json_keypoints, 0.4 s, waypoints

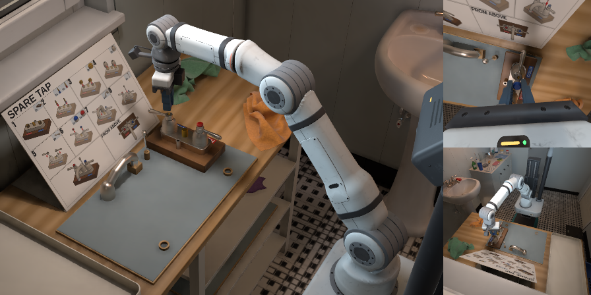R 702 -88 158, 0 0 -100, 34 -94 0, 17. Base. Camera -123 968 1215, 39 -63 -67, -84 -54 1
{"arm": {"points": [702.1, -88.8, 278.2, 695.6, -71.1, 158.3, 708.1, -105.8, 158.2]}, "base": [0.0, 0.0, 0.000]}

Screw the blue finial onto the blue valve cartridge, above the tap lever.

{"arm": {"points": [704.1, -94.0, 265.8, 699.2, -80.9, 145.9, 709.3, -106.9, 145.8]}}
